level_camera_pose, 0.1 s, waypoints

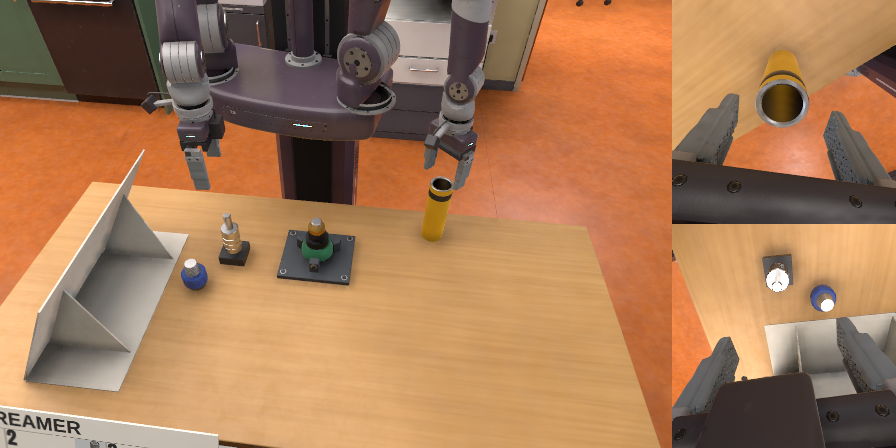R -254 610 758, 0 100 0, -3 0 -100, 94. L 248 692 842, -1 100 0, -62 -1 79, 80. Base. Camera 893, 0 71 70, 100 -1 0
R436652440500600500497500400094 L562673461499600500438499579080 B500500500

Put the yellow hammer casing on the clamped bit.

R436652439500600500497500400094 L562674461500600500438500579080 B501500500
